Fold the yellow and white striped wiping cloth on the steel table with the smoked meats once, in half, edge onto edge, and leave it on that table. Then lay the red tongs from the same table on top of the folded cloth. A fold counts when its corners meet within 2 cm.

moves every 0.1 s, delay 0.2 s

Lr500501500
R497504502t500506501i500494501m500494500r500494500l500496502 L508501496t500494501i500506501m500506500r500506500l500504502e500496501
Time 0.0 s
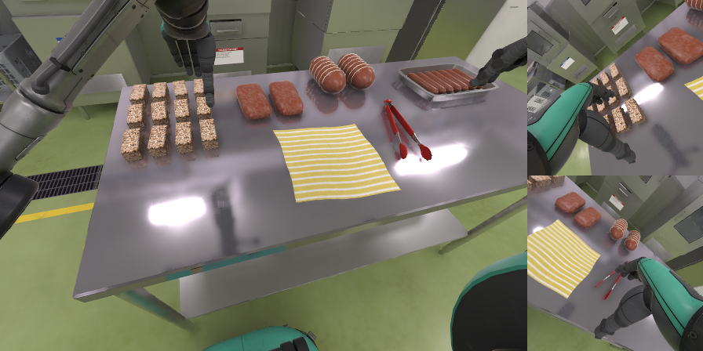C550 R600544330500600500473500596096t515488623i521606624m504606625r487607622l472604602e618564261 L475556354500600500526500404096t515512623i521394624m504394625r487393622l472396602e427550280

R492512506500501500500t500511501i500489501m500488500r500488500l500491504e502500491 L521502491500501500500t500489501i500511501m500512500r500512500l500509504e501490503
R487521511500502500500t500511501i500488501m500488500r500488500e505499485 L535505486500502500500t500488501i500512501m500512500r500512500e504485504
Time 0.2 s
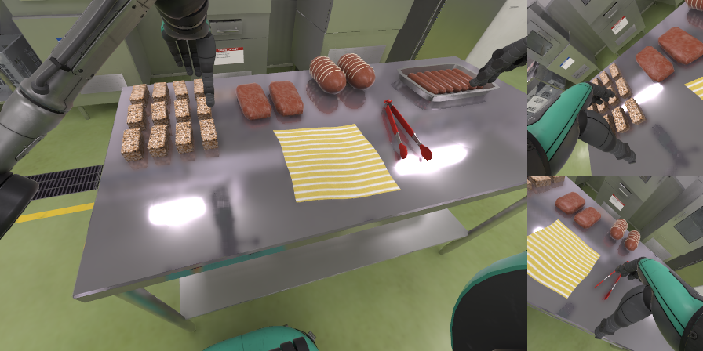C550 R600544330500600500473500596096t515488623i521606624m504606625r487607622l472604602e618564261 L475556354500600500526500404096t515512623i521394624m504394625r487393622l472396602e427550280

R483526514500502500500t500512500i500488500m500488500r500488500e505499484 L545508481500503500500t500487500i500512500m500512500r500512500e507481506
R481530517500503500500t500512500i500489500m500488500r500488500l501495503e502502489 L549512480500503500500t500488500i500511500m500512500r500512500l501505503e512478507
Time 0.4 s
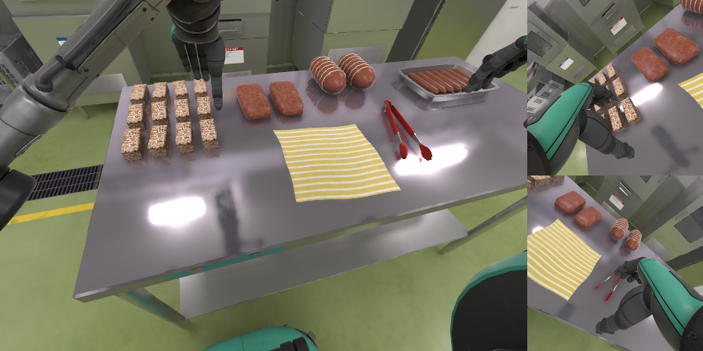C550 R598547332500600500474500597085t515496624i521596626m504597625r488598622l472598605e619564260 L481557351500600500526500403086t515504624i521404626m504403625r487402622l472402605e427548281

R480532518501503500500t500512500i500489500m500488500r500488500l501490503e499504494 L550514482t500488500i500511500m500512500r500512500l501510503e517476507
R480533519501503500500t500512500i500489500m500488500r500488500l500485503 L549517485500502499500t500488500i500511500m500512500r500512500l500515503e522478507
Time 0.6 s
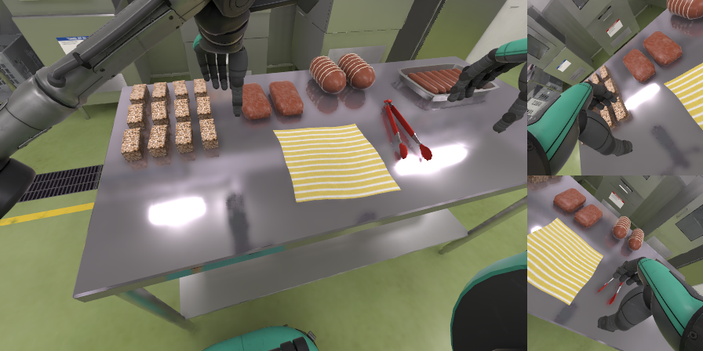C550 R594553335500600499476501597072t515503624i521589626m504591625r488591622l472595606e620564257 L491559347500600500524500403071t515496624i521411626m504409625r488409622l472405606e428544282

R481535519t500511500i500489500m500488500r500488500l500485501 L548520487500503499500t500489500i500511500m500512500r500512500l500515501e525482506
R483535520501502501500t500510500i500489500m500489500r500490500l500488500e496507503 L546524490500503500500t500490500i500511500m500511500r500510500l500512500e527483504
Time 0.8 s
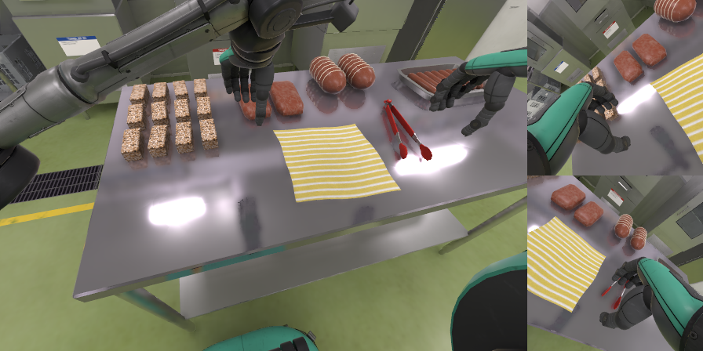C550 R591559338500600499478501597060t515509624i521584626m504584625r488584622l473591608e620564255 L499561344500600500523500403060t515491624i521416626m504416625r488416622l473409608e432539284

R484533522501503501500t500508500i500494500m500495500r500495500l500496500e496505505 L544527493500503500500t500493500i500506500m500505500r500505500l500504500e530482503
R487529521501503500500t500502500i500496500m500497500r500497500l500496500 L533529501500503500500t500498500i500504500m500503500r500503500l500504500e527489502
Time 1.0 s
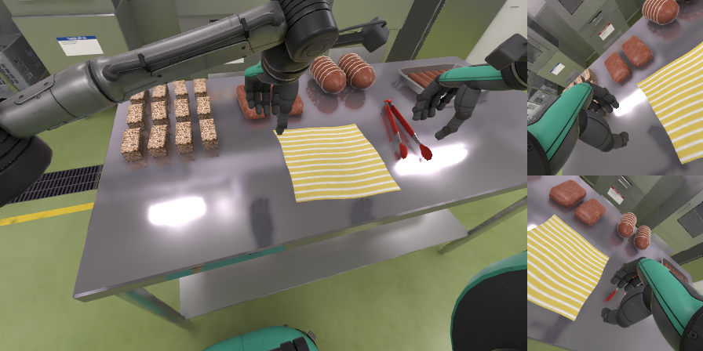C550 R586568343501600499479501598042t515518624i521575626m504575625r488575622l472578609e620565255 L512567341500600500520500402042t515482624i521425626m504425625r488425622l472422609e437535285

R492524518501502500500t500499500 L519527510500502499500t500501500e519501501
R495517512t500505499i500496499m500497499 L508520511t500495499i500504499m500503499
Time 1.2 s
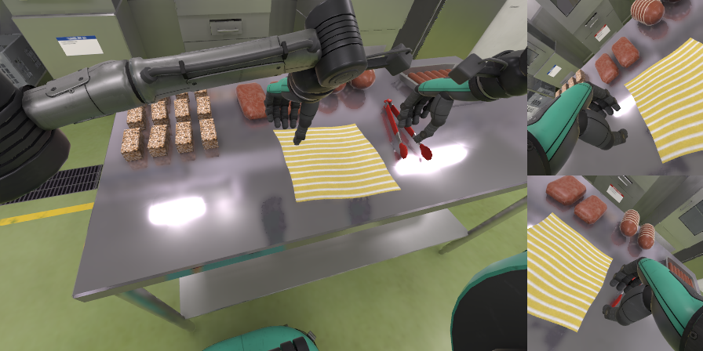C550 R583573346500600499481501598035t515521625i521571626m504571625r488572622l473575609e619566256 L519571340499600500519500402034t515478625i521429626m504429625r488428622l472425609e443531286

Rt500502500i500500499m500499500 L502508506500501499500t500498500i500500499m500501500
Ri500501500 Li500499500
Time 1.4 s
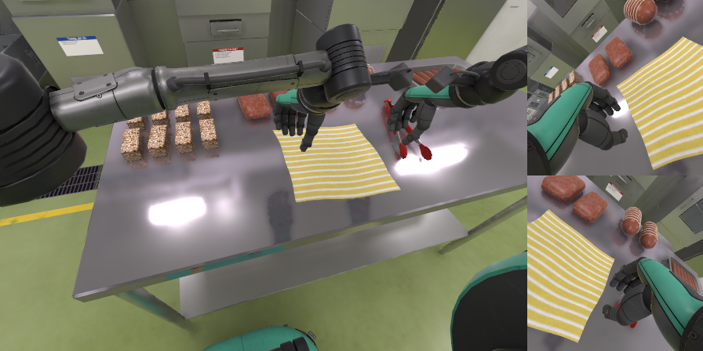C550 R581580351500600499483501598033t515521624i521570626m504570625r488571622l472573609e619565257 L524578342500600500517500402033t515478624i521430626m504430625r488429622l472427609e448531286

R500499499500501500500
hold
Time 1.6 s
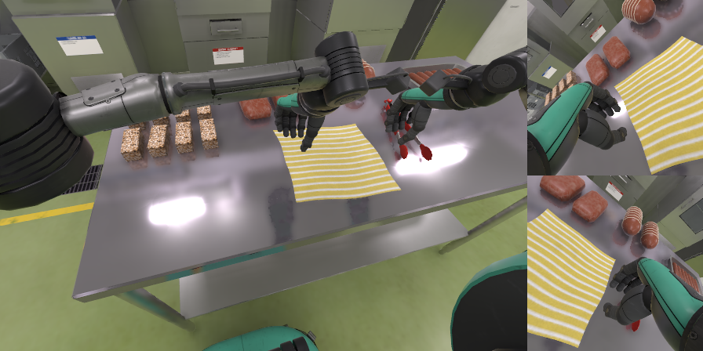C550 R581580352500600500483500599029t515524624i521568625m504569625r488571622l472573609e619565257 L524580343500600500517500401029t515475624i521432625m504431625r488430622l472427609e449532286

L500500500
hold
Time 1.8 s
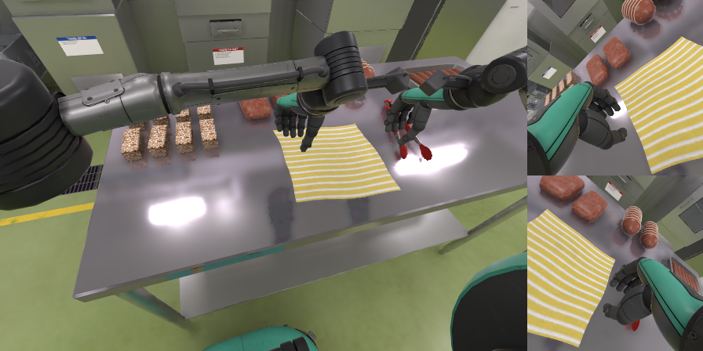C550 R581580352500600500484500599031t515524624i521570625m504570625r488571622l472573609e619565258 L524579343500600500516500401031t515476624i521430625m504430625r488430622l472427609e449532286

R499506505 L499507505
R498517512 L499517512
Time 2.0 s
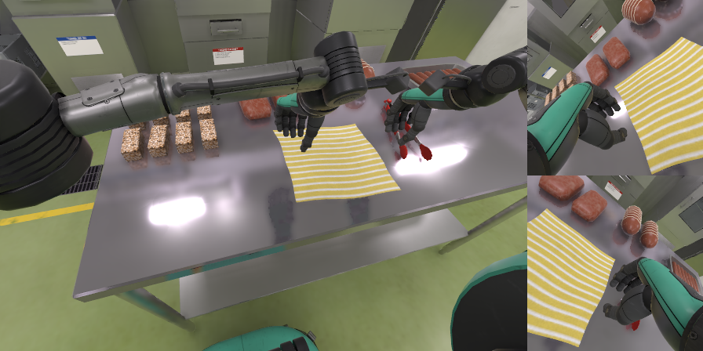C550 R581581352500600500484500599031t515524624i521570625m504570625r488571622l472573609e619565258 L524580343500600500517500401031t515476624i521430625m504430625r488430622l472427609e449532286

R498527517 L499527518
R499533520 L499533520
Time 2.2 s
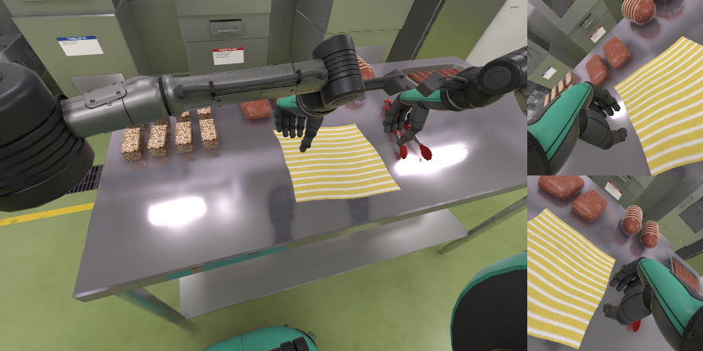C550 R581582353500600500484500599031t515524624i521570625m504570625r488571622l472573609e619565258 L524581345500600500516500401031t515476624i521430625m504430625r488430622l472427609e449533286

R499534518 L498534518
R498533513 L499533514
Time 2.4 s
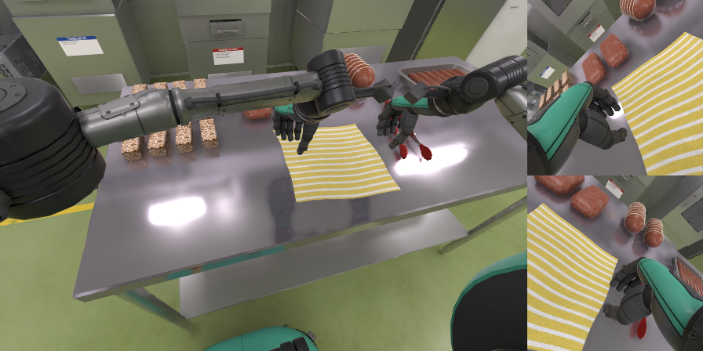C550 R580587356500600499484501599031t515524624i521570625m504570625r488571622l472573609e619564259 L524586348500600500517500401031t515476624i521430625m504430625r488430622l472427609e451536286

R499528508 L499528508
R499522504 L499522503
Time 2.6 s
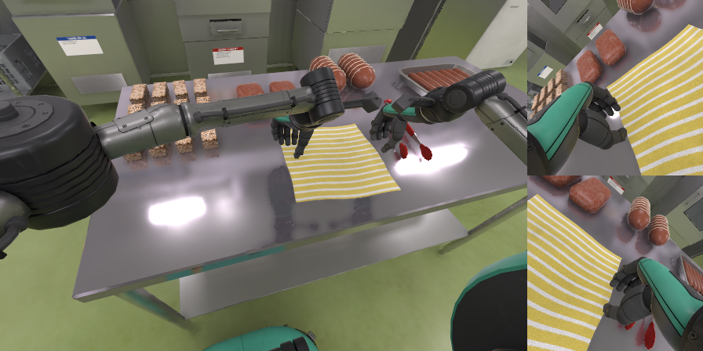C550 R580596360500600499484501599031t515524624i521570625m504570625r488571622l472573609e618564261 L523595352500600499516499401031t515476624i521430625m504430625r488430622l472427609e452539285

R500515501 L500514501
R500508500 L500507500
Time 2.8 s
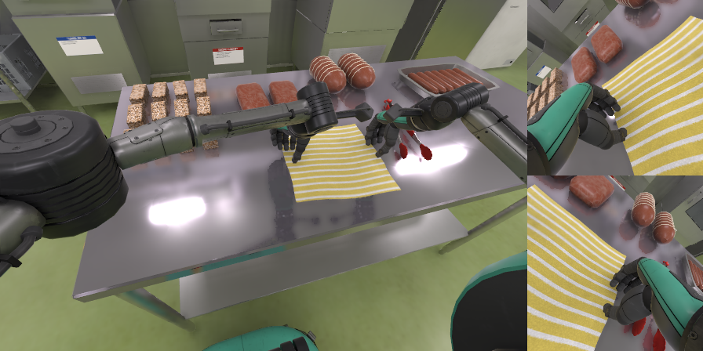C550 R580602362500600499484501599031t515524624i521570625m504570625r488571622l472573609e617566261 L523601354500600499516499401031t515476624i521430625m504430625r488430622l472427609e454543285

R500506499m500501500 L500504500
L500505500
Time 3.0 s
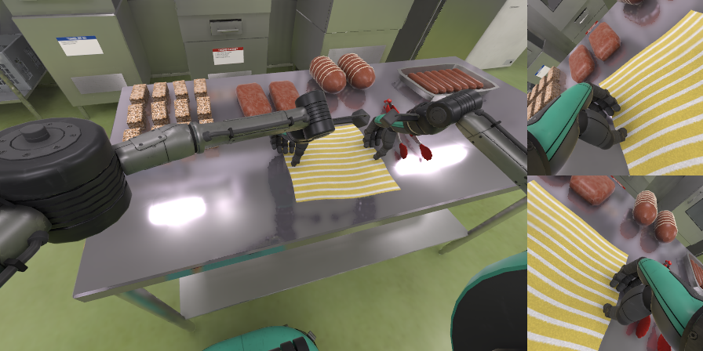C550 R580603362500600500484500599031t515523624i521569625m504569625r488571622l472573609e617567261 L523603354500600500516500401031t515476624i521430625m504430625r488430622l472427609e455545285

R500505500m500501500 Lm500499500
hold
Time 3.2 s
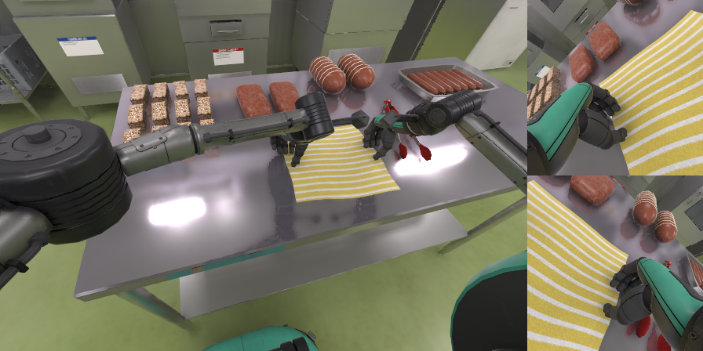C550 R580603363500600500484500599031t515524624i521570625m504569625r488571622l472573609e617567262 L523603355500600500516500401031t515476624i521430625m504431625r488430622l472427609e455545285

L500504501
Rm500501501 L500503501
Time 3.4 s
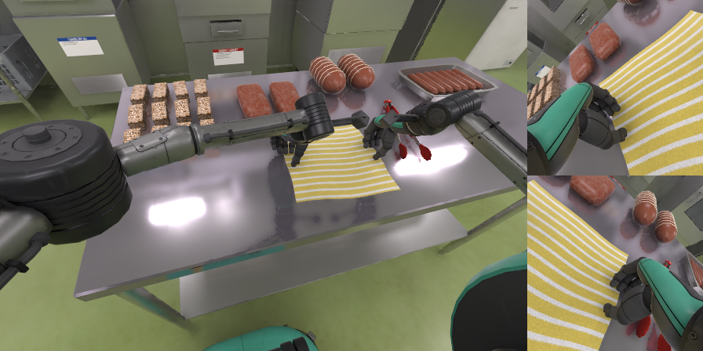C550 R580603363500600500484500599031t515524624i521570625m504570625r488571622l472573609e617567262 L523603355500600500516500401031t515476624i521430625m504431625r488430622l472427609e455545285

hold
hold
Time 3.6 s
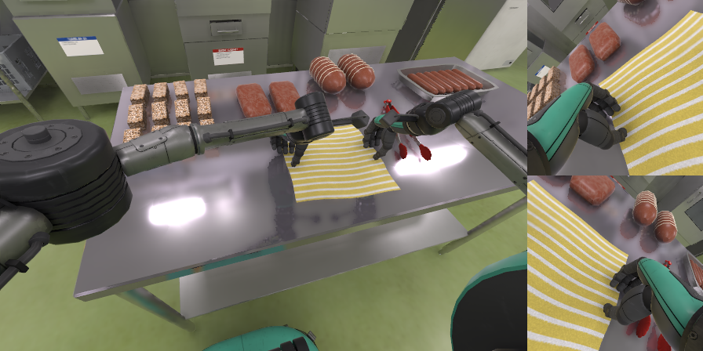C550 R580603363500600500484500599031t515524624i521570625m504570625r488571622l472573609e617567262 L523603355500600500517500401031t515476624i521430625m504430625r488430622l472427609e455545285

Rt500503500i500497500m500497500r500496500l500497500 Lt500497500i500503500m500502500r500503500l500503500
R501504499t500505500i500495500m500495500r500495500l500495500 Lt500495500i500505500m500504500r500505500l500505500
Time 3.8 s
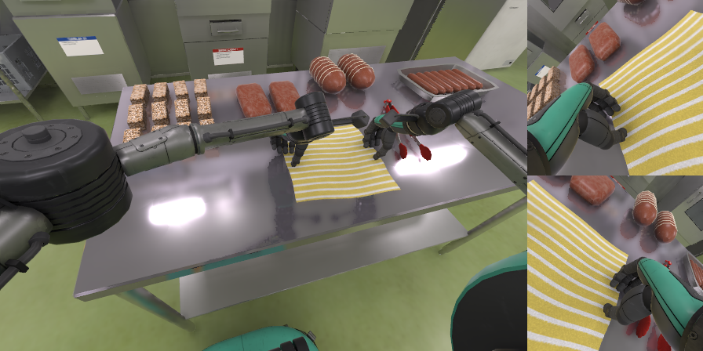C550 R580603363500600500484500599031t515524624i521570625m504570625r488571622l472573609e617567262 L523603354500600500517500401031t515476624i521430625m504430625r488430622l472427609e455545285

Rr500495500l500495500 Lr500505500l500505500
R500504500t500505500i500495500m500495500r500495500l500495500 Lt500495500i500505500m500504500r500505500l500505500
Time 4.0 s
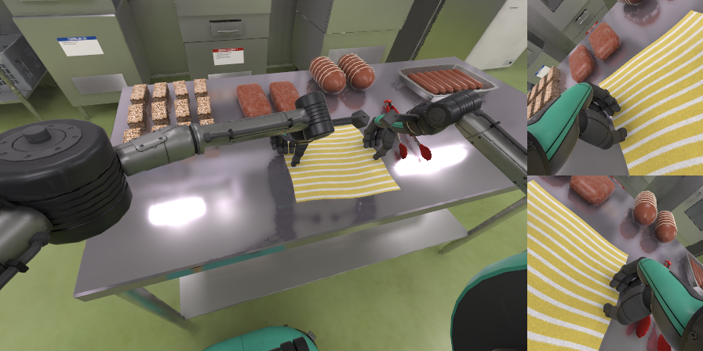C550 R580603363500600500484500599029t515525624i521568625m504568625r488568622l472571609e617567262 L523603354500600500517500401029t515475624i521431625m504431625r488431622l472429609e455545285

Rt500504500i500495500m500495500r500495500l500495500 Lt500495500i500505500m500504500r500505500l500505500
Rt500504500i500495500r500495500l500495500 Lt500495500i500505500m500504500r500505500l500506500
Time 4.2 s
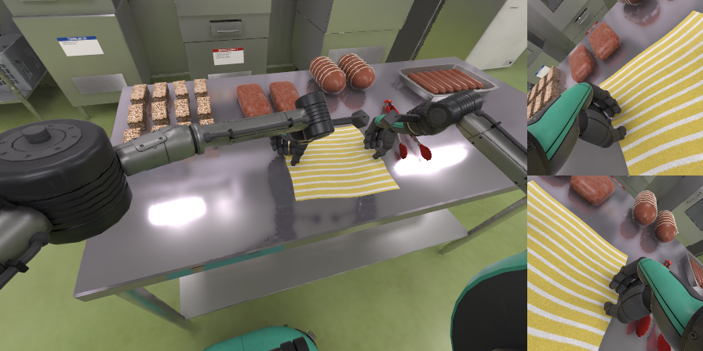C550 R580603362500600500484500599023t515527624i521566625m504565625r488566622l472568609e617567261 L523603354500600500516500401024t515473624i521434625m504434625r488434622l472432609e455545285

Rt500504500i500495500m500495500r500494500l500494500 Lt500495500i500505500m500504500r500505500l500506500
Rt500504500i500495500m500496500r500494500l500494500 Lt500495500i500505500m500504500r500505500l500506500
